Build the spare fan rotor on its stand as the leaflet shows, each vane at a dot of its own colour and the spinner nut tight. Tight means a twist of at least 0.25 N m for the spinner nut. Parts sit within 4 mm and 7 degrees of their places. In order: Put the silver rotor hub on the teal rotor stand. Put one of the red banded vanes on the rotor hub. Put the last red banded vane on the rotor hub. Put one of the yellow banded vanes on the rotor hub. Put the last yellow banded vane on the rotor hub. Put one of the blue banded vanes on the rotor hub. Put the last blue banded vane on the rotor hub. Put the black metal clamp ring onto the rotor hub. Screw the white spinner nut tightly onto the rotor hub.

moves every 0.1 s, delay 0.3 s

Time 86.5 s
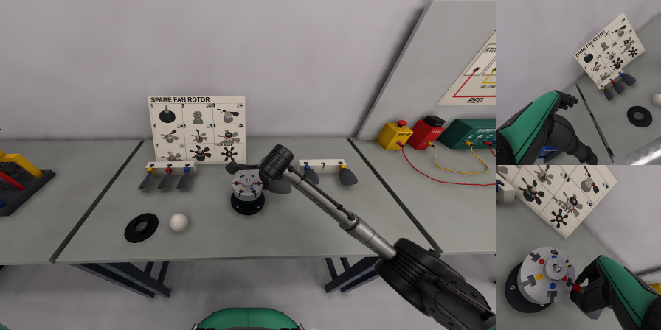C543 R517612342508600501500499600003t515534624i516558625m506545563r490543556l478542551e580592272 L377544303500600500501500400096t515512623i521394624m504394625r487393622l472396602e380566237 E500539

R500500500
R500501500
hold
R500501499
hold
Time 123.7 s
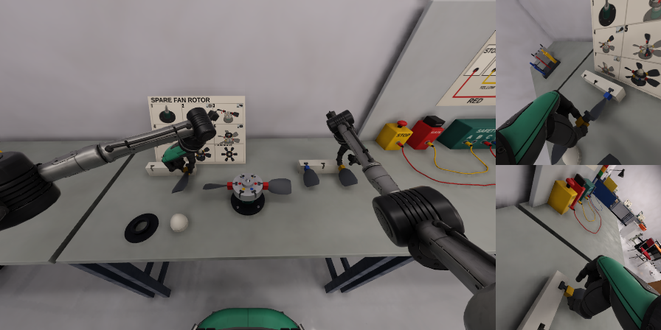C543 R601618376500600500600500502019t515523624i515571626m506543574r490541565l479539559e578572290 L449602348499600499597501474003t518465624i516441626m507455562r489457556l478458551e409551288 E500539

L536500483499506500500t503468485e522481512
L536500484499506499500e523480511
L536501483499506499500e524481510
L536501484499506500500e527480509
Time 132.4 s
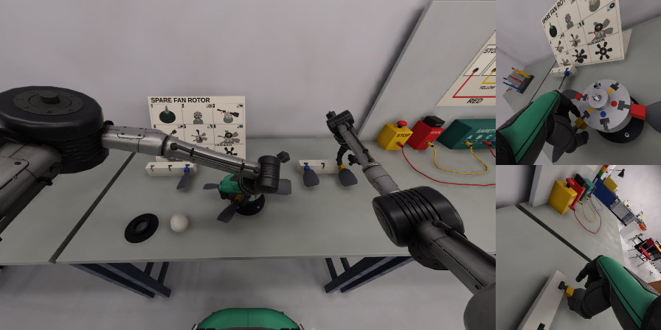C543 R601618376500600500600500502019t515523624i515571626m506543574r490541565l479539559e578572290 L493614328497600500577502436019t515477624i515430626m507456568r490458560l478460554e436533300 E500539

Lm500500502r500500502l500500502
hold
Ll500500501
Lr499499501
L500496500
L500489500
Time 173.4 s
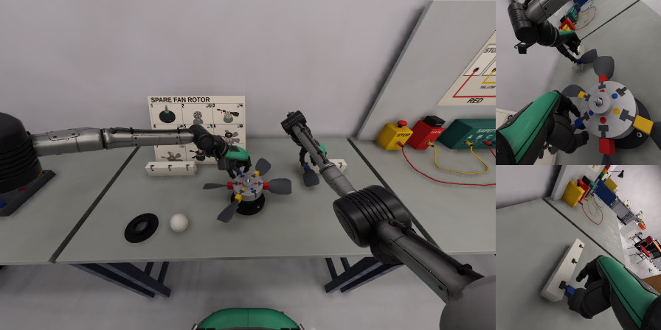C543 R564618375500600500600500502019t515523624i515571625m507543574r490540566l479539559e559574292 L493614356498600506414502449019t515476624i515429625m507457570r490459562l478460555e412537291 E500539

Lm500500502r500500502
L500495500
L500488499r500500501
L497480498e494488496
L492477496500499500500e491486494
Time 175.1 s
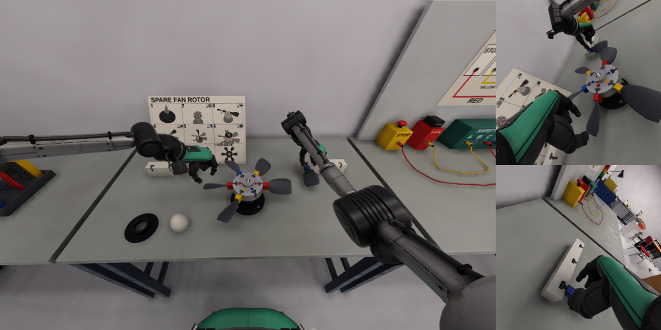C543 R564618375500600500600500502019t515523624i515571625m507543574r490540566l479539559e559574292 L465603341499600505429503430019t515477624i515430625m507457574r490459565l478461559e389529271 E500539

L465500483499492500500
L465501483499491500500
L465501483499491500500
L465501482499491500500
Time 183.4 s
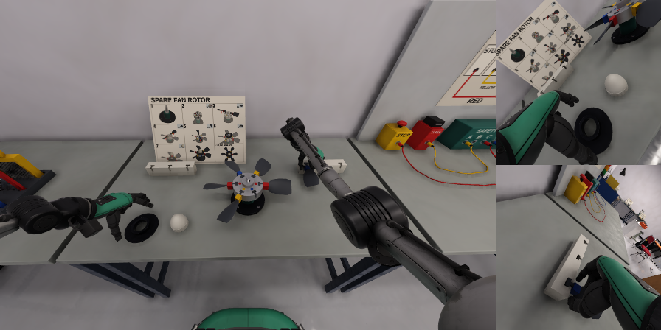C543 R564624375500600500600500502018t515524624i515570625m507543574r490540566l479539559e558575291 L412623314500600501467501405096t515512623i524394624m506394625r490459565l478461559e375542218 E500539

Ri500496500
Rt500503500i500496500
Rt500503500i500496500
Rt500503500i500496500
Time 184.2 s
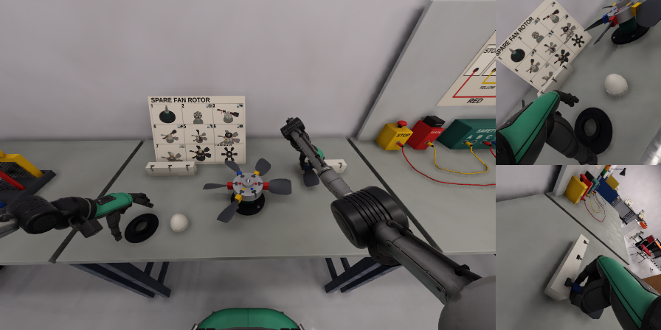C543 R564624375500600500600500502006t515532624i515562625m507543574r490540566l479539559e558575291 L412623314500600501467501405096t515512623i524394624m506394625r490459565l478461559e375542218 E500539

Rt504533485i506469484l501500497
Rm500500497r500500497
Rt504532485i506469484m500500497r500500497l501501498
Rm500500497l500500498
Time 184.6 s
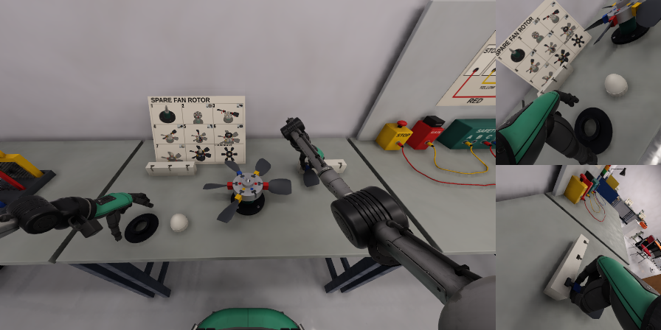C543 R564624375500600500600500502003t515534624i516559625m507544572r490540564l478539558e558575291 L412623314500600501467501405096t515512623i524394624m506394625r490459565l478461559e375542218 E500539

Rm500500497r500500497l500500498
Rm500500497l500500498
hold
Rm500500497r500501498l500501498
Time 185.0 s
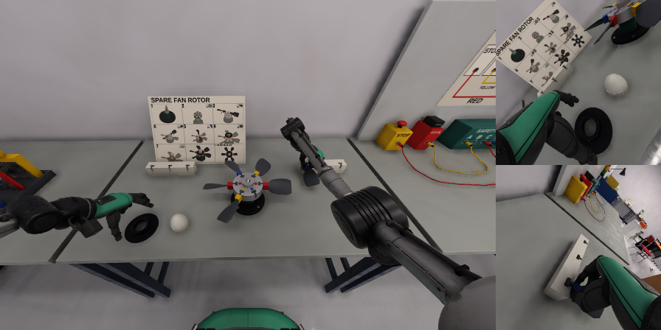C543 R564624375500600500600500502002t515535624i516559625m507544569r490540561l479540555e558575291 L412623314500600501467501405096t515512623i524394624m506394625r490459565l478461559e375542218 E500539

hold
hold
Rm500501498r500501498l500501499
hold
hold
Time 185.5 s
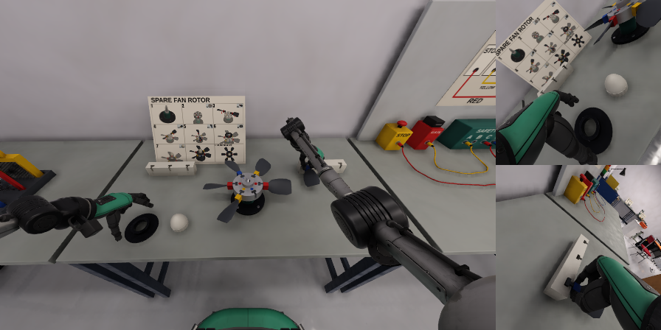C543 R564624375500600500600500502002t515535624i516559625m507544564r490541558l478541552e558575291 L412623314500600501467501405096t515512623i524394624m506394625r490459565l478461559e375542218 E500539

Rr500502499
hold
R500498500
R500497500
R500495500
R500494500
R500493500
R500493500
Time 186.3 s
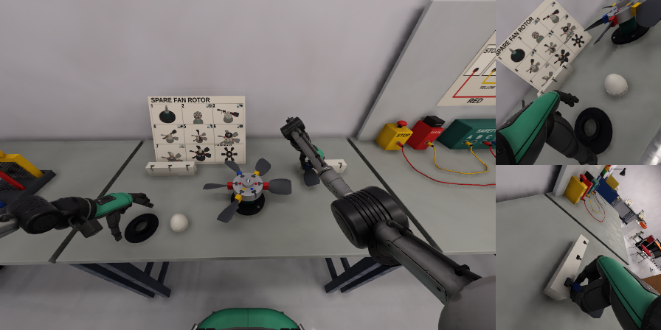C543 R564624375500600500600500502002t515535624i516559625m507545563r490543556l478542551e559575291 L412623314500600501467501405096t515512623i524394624m506394625r490459565l478461559e375542218 E500539

R500493500
R500493500
R500493500
R500493500
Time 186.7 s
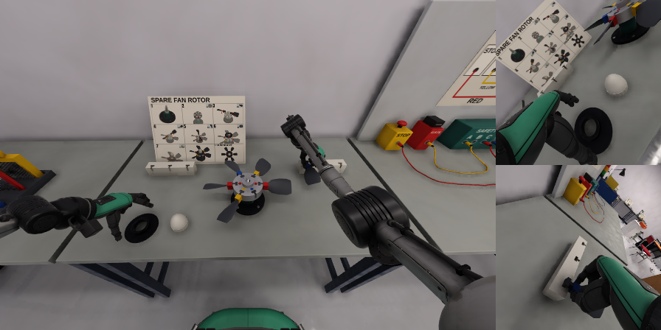C543 R564621375500600500600500502002t515535624i516559625m507545563r490543556l478542551e559574292 L412623314500600501467501405096t515512623i524394624m506394625r490459565l478461559e375542218 E500539

R500494500
R500495500
R500496500
hold
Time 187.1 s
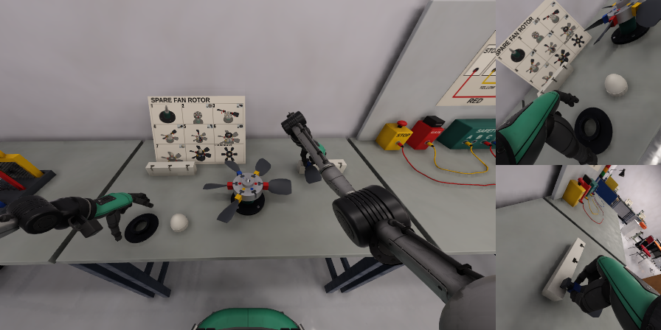C543 R564619375500600500600500502002t515535624i516559625m507545563r490543556l478542551e559574292 L412623314500600501467501405096t515512623i524394624m506394625r490459565l478461559e375542218 E500539

Rt506531485
hold
hold
hold
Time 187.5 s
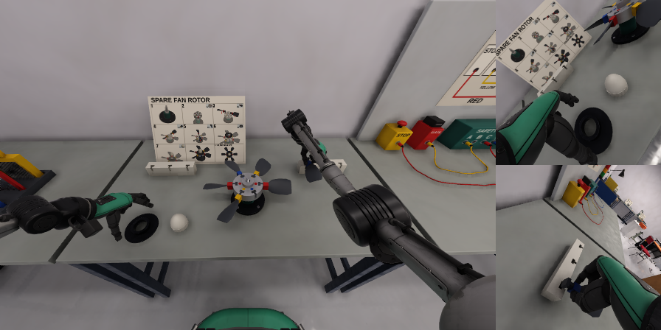C543 R563617375500600500600500502002t515535624i516559625m507545563r490543556l478542551e559574292 L412623314500600501467501405096t515512623i524394624m506394625r490459565l478461559e375542218 E500539

hold
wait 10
Re508497501
Re515493503
Re518489504
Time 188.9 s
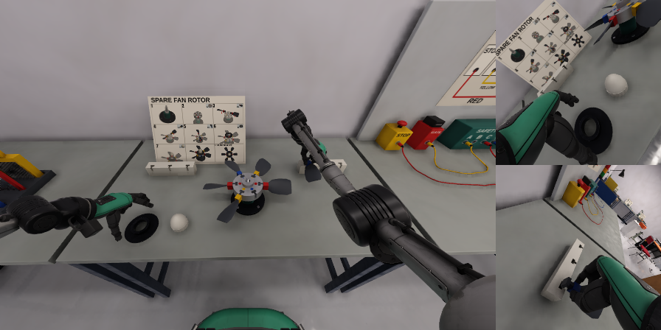C543 R563617375500600500600500502002t516535624i516559625m507545563r490543556l478542551e559574292 L412623314500600501467501405096t515512623i524394624m506394625r490459565l478461559e375542218 E500539

R500499500500500500500e516487504
Re515486504
Re514486504
Re513485504
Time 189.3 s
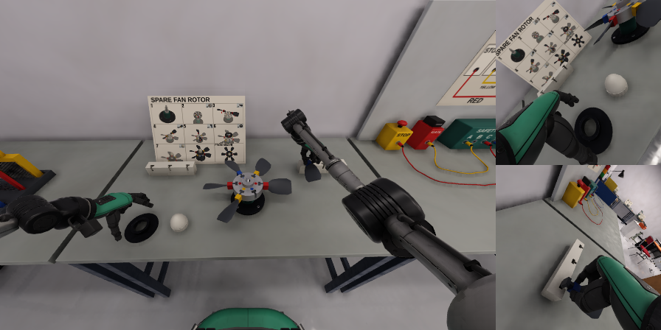C543 R563617375500600500600500502002t516535624i516559625m507545563r490543556l478542551e564571293 L412623314500600501467501405096t515512623i524394624m506394625r490459565l478461559e375542218 E500539

Re512483504
Re510482504
R501500499e509482504
Re507481504
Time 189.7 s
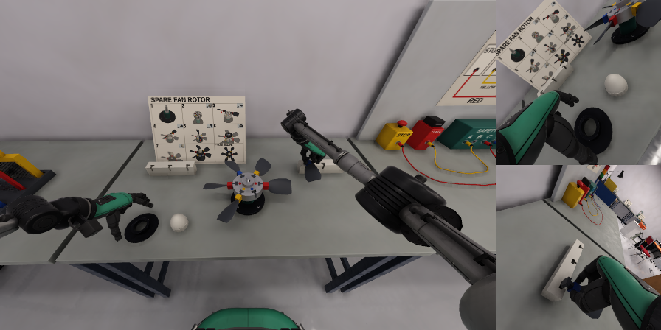C543 R563617375500600501600500502002t516535624i516559625m507545563r490543556l478542551e569565295 L412623314500600501467501405096t515512623i524394624m506394625r490459565l478461559e375542218 E500539

Re505481504
Re503480505
Re501480505
Re500480504
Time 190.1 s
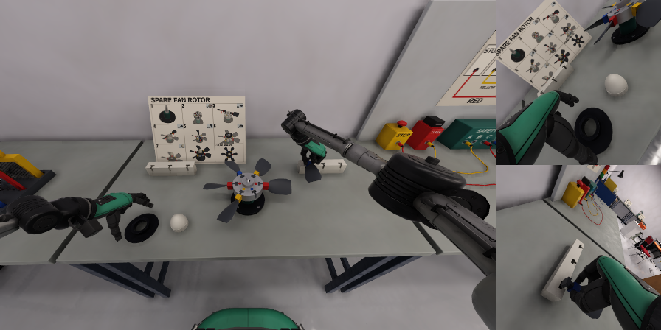C543 R563617375500600501600500502002t516535624i516559625m507545563r490543556l478542551e573558297 L412623314500600501467501405096t515512623i524394624m506394625r490459565l478461559e375542218 E500539

Re499479503
Re497480504
Re495480504
Re493480503
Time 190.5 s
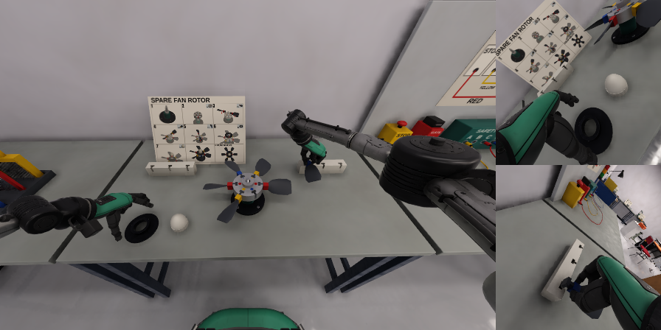C543 R564617375500600501600500502002t516535624i516559625m507545563r490543556l478542551e574550299 L412623314500600501467501405096t515512623i524394624m506394625r490459565l478461559e375542218 E500539

R499497500e493482502
R497493497500499500500e498483501
R493489494500498500500
R489482490499497500500
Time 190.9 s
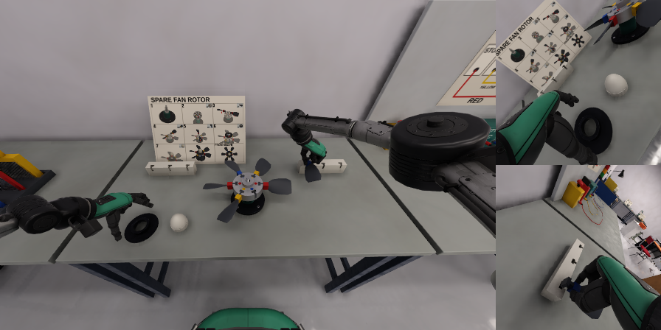C543 R563617375500600501600500502002t516535624i516559625m507545563r490543556l478542551e572542300 L412623314500600501467501405096t515512623i524394624m506394625r490459565l478461559e375542218 E500539

R486476488499496500500
R484474486500496500500
R484475486500496500500
R483478485499496500500
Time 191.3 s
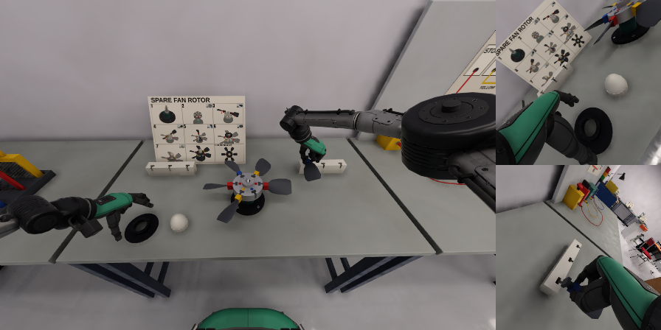C543 R560612372500600500600500506002t516535624i516559625m507545563r490543556l478542551e573535300 L412623314500600501467501405096t515512623i524394624m506394625r490459565l478461559e375542218 E500539

R481481484499495500500e503483497
R479488482499495500500
R478493481499494500500
R476497479499494500500
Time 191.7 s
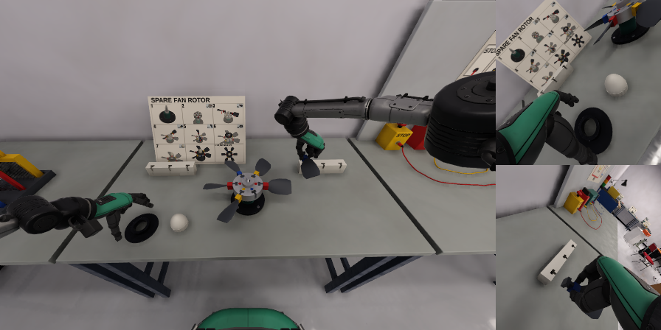C543 R553602366500600500599500512002t516535624i516559625m507545563r490543556l478542551e577528299 L412623314500600501467501405096t515512623i524394624m506394625r490459565l478461559e375542218 E500539

R475498479499493500500
R475500479499493500500
R475500479499494500500
R474499479499494500500e493495501
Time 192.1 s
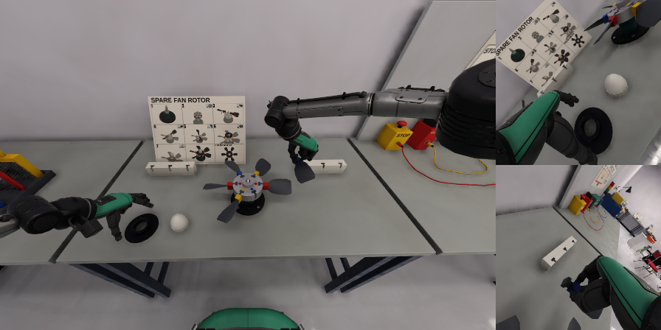C543 R544599358501600500598499520002t516535624i516559625m507545563r490543556l478542551e578524298 L412623314500600501467501405096t515512623i524394624m506394625r490459565l478461559e375542218 E500539

R474499479499493500500e491493501
R475499479499493500500
R475499479499494500500e489492500
R475500478499494500500e486492501
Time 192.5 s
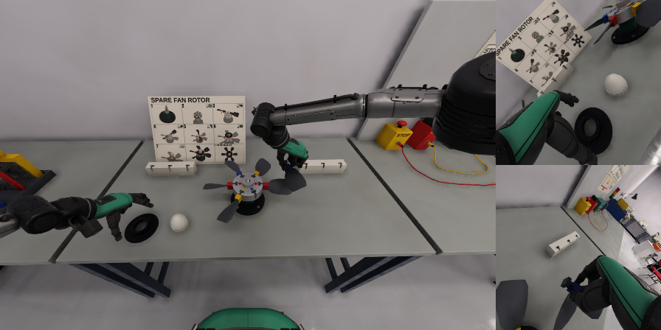C543 R535599350501600499596499528002t516535624i516559625m507545563r490543556l478542551e576522298 L412623314500600501467501405096t515512623i524394624m506394625r490459565l478461559e375542218 E500539

R475500478499493500500e486496502
R475501479499493500500e488499502
R475503480499494500500e487503503
R476506480499494500500t504531485e487509504
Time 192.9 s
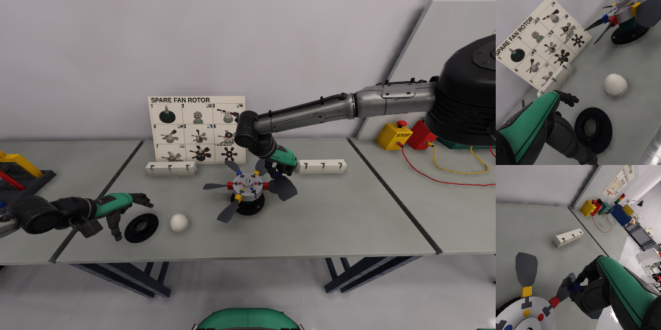C543 R523599340501600498592499538002t516535624i516559625m507545563r490543556l478542551e571519298 L412623314500600501467501405096t515512623i524394624m506394625r490459565l478461559e375542218 E500539

R478509482499494500500
R483511486499496500500
R488509490500497500500
R494505495
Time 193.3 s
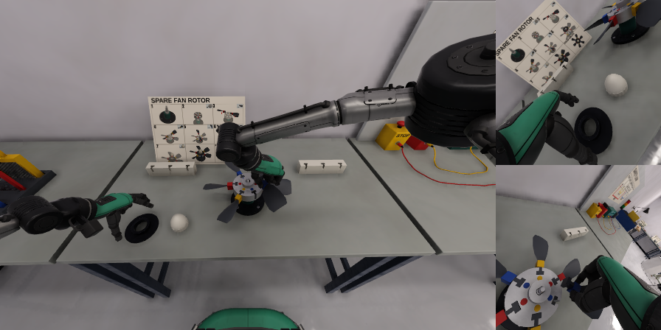C543 R513601332502600498588500547002t516535624i516559625m507545563r490543556l478542551e566520300 L412623314500600501467501405096t515512623i524394624m506394625r490459565l478461559e375542219 E500539

R498502498
hold
hold
hold
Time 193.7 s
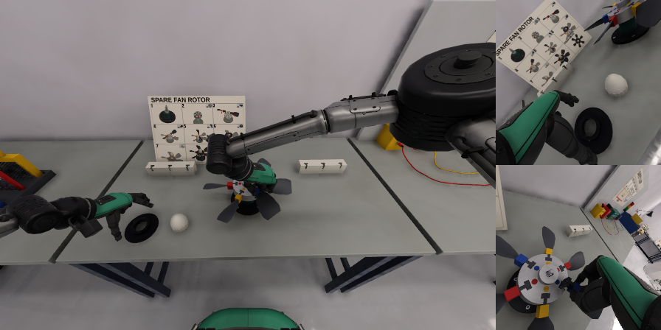C543 R509604328502600497587499550002t516535624i516559625m507545563r490543556l478542551e562522300 L412623314500600501467501405096t515512623i524394624m506394625r490459565l478461559e375542218 E500539

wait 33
Rt503530486i506468483
hold
hold
hold
hold
hold
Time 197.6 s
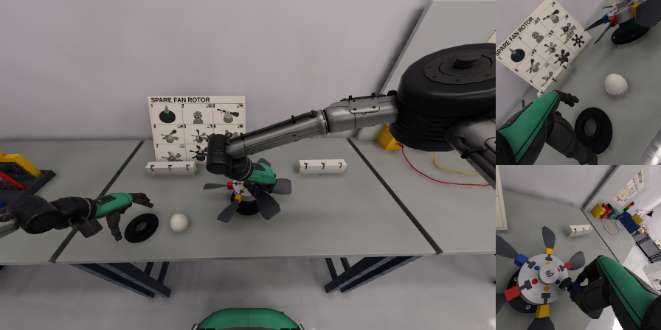C543 R509604328502600497587500550002t516535624i516559625m507545563r490543556l478542551e562523300 L412623314500600501467501405096t515512623i524394624m506394625r490459565l478461559e375542218 E500539

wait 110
Lt500498501i500503501
R501500500 Lt500490501i500510501m500506500
R501501500499499500500 Li500514501m500512500
R501503500 Li500506500m500512500
R501503500498499500500 Lt500495500i500504500m500505500
R500503500
Lt500491501i500506500m500503500
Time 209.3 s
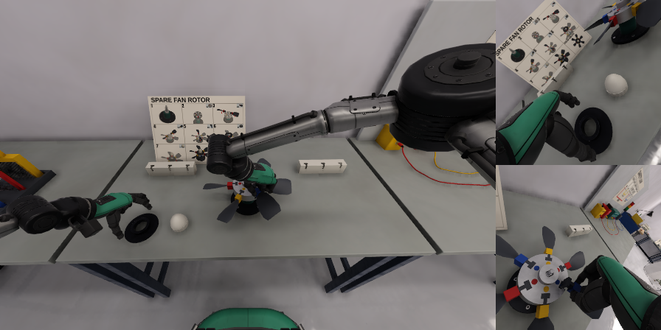C543 R509605328502600497586500550002t515535624i516559625m507545563r490543556l478542551e562523300 L412623314500600501467501405087t515504624i524404626m506400625r490459565l478461559e375542218 E500539

R500501500 Lt500498500i500501500m500502500
Lm500502500
hold
hold
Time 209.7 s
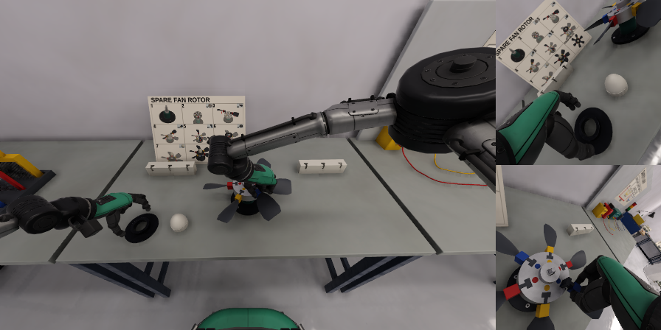C543 R509606328502600495586501551002t515535624i516559625m507545563r490543556l478542551e562524301 L412623314500600501467501405076t515498624i524409625m506406625r490459565l478461559e375542218 E500539

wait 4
R500501500
hold
hold
R500501499
hold
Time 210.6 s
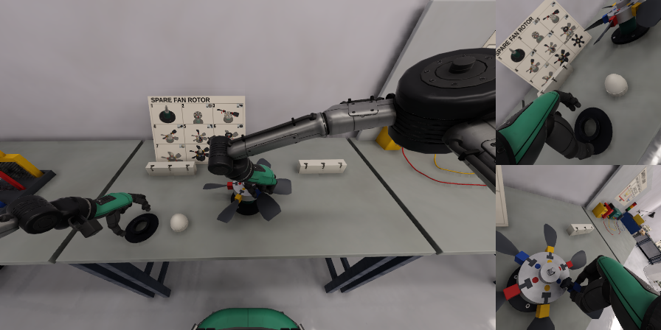C543 R509606328502600495586501551002t515535624i516559625m507545563r490543556l478542551e562524301 L412623314500600501467501405075t515498624i524408625m506408625r490459565l478461559e375542218 E500539

R500501500
hold
R500501500
hold
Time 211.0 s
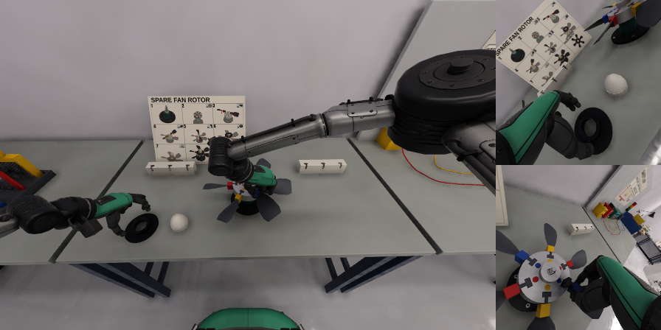C543 R509607328502600495586501551002t515535624i516559625m507545563r490543556l478542551e562524301 L412623314500600501467501405075t515498624i524408625m506408625r490459565l478461559e375542218 E500539

R501501500
R501501500
R500502499
R500502499
R500502500
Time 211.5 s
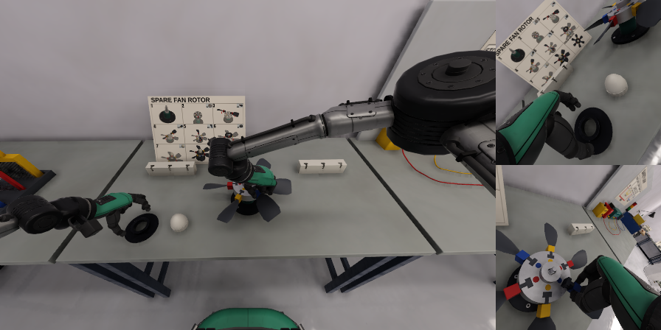C543 R509607328502600495586501551002t515535624i516559625m507545563r490543556l478542551e562524301 L412623314500600501467501405075t515498624i524408625m506408625r490459565l478461559e375542218 E500539

R500502500
R500502500
R500502500
R500503500
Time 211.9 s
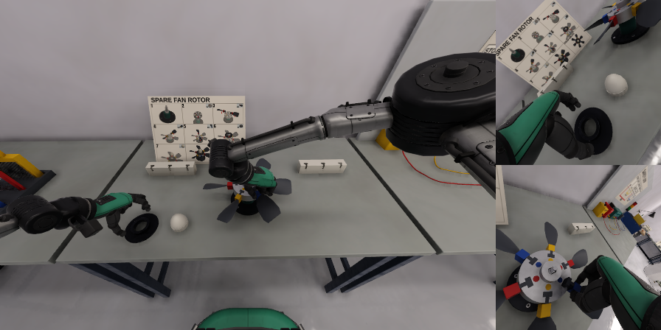C543 R509608328502600495586501551002t515535624i516559625m507545563r490543556l478542551e562525301 L412623314500600501467501405075t515498624i524408625m506408625r490459565l478461559e375542218 E500539

R500503500
R500503500
R500503500
R500503500
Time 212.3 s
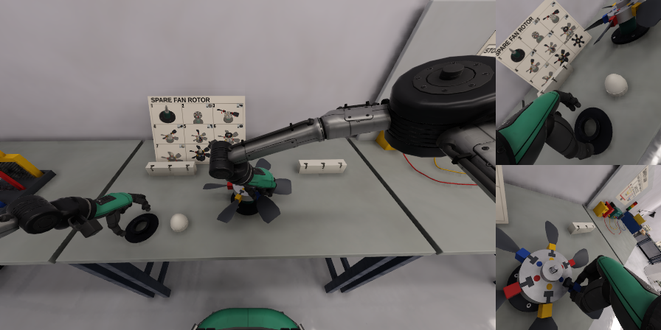C543 R509609328502600495586501551002t515535624i516559625m507545563r490543556l478542551e562526301 L412623314500600501467501405075t515498624i524408625m506408625r490459565l478461559e375542218 E500539

R500502500
R500502500
R500502500
R500502499
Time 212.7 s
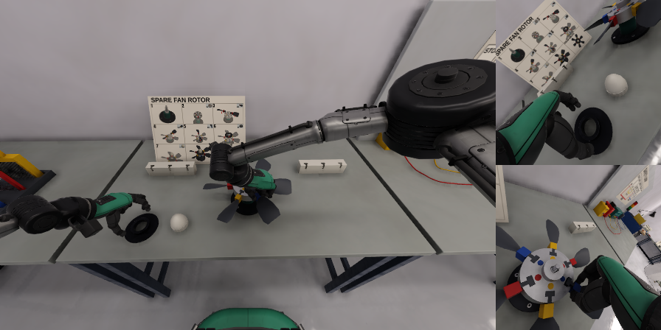C543 R509611328502600495586501551002t515535624i516559625m507545563r490543556l478542551e561526301 L412623314500600501467501405075t515498624i524408625m506408625r490459565l478461559e375542218 E500539

hold
R500501499
R500501500
hold
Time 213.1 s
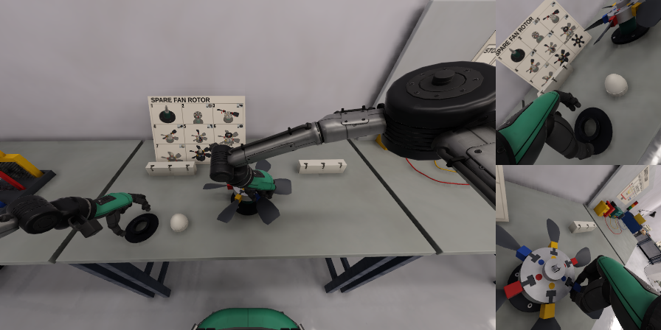C543 R509612328502600495586501551002t515535624i516559625m507545563r490543556l478542551e561527301 L412623314500600501467501405075t515498624i524408625m506408625r490459565l478461559e375542218 E500539

R500501500
hold
R501501500
hold
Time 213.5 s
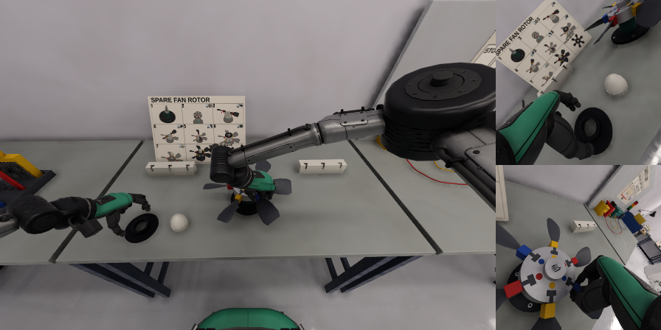C543 R509612328502600495586501551002t515535624i516559625m507545563r490543556l478542551e561527301 L412623314500600501467501405075t515498624i524408625m506408625r490459565l478461559e375542218 E500539

hold
R500501500
hold
hold
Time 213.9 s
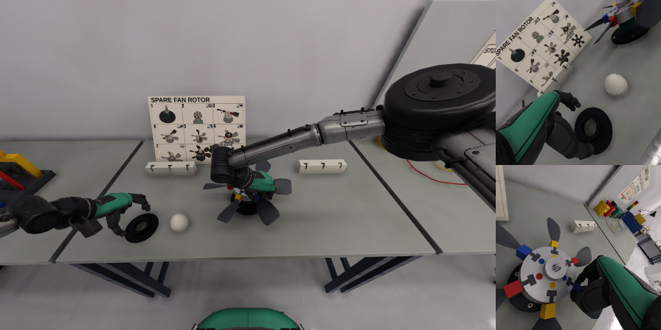C543 R509613328502600495586501551002t515535624i516559625m507545563r490543556l478542551e561527301 L412623314500600501467501405075t515498624i524408625m506408625r490459565l478461559e375542218 E500539

R500500500
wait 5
Rt501518494i503481493
Rt500502500i500498500
Rt500499500i500501500
R501500499t500499500i500501500
Rt500499499i500501499
Rt500498499i500502499
